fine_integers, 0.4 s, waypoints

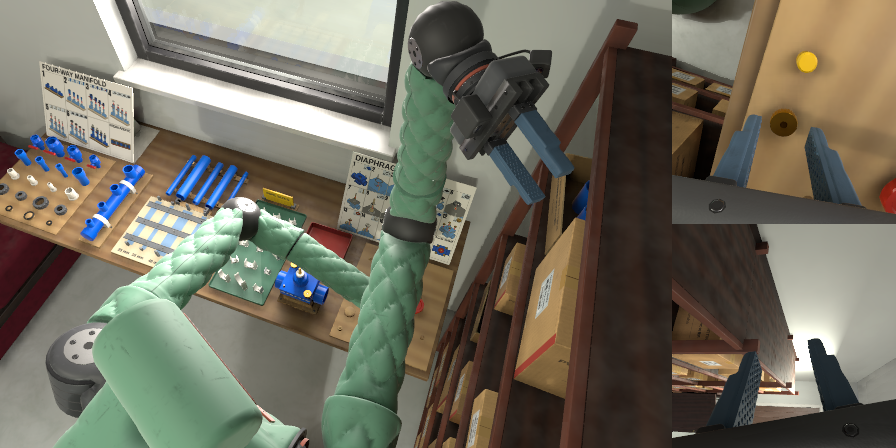R 422 -309 1090, -63 -76 -13, 4 -20 98, 40. L 579 -186 40, 0 0 -100, 98 21 0, 38. Base. Camera 46 -250 1482, 49 23 -84, 44 -90 1
42246,-30908,109019,16792,-4628,-6274,4047,57946,-18628,4027,-19768,-24390,-27,3835,0,0,0

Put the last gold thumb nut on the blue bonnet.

42268,-30786,109041,16769,-4631,-6268,4047,57990,-18689,1670,-19717,-24444,1,3835,-1,-6,-2
